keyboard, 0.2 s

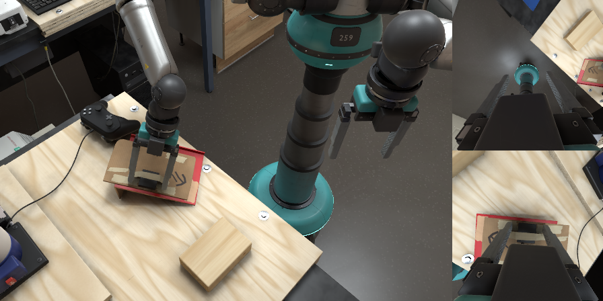R -179 723 463, -29 90 -34, -96 -27 9, 66. L 229 513 387, 0 100 0, -100 0 -2, 80. Camera 782, 0 80 60, 100 0 0

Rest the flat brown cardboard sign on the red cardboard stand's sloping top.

R> d4 r13 w4
